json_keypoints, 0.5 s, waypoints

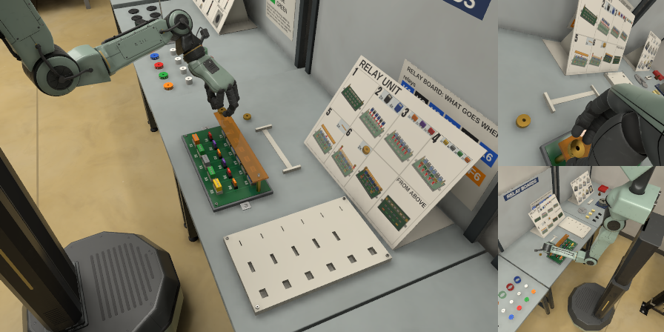R 548 20 93, 0 0 -100, 50 -87 0, 29, tips 18 31 149, 31 79 150, 7 80 149, -13 50 71. Base. Camera 228 -876 784, 30 64 -71, 91 -42 -1
{"arm": {"points": [548.5, 20.3, 213.5, 535.6, 41.2, 93.4, 560.3, -1.5, 93.5], "thumb": [18.0, 31.1, 148.6], "index": [30.7, 78.9, 149.7], "middle": [7.5, 80.2, 149.4], "ring": [-13.3, 50.3, 70.6]}, "base": [0.0, 0.0, 0.000]}

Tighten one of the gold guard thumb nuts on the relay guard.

{"arm": {"points": [547.1, 18.6, 213.6, 524.5, 28.6, 93.7, 569.2, 9.6, 93.5], "thumb": [18.9, 32.4, 148.6], "index": [30.8, 79.6, 150.3], "middle": [8.5, 80.4, 149.9], "ring": [-13.3, 48.0, 79.3]}}
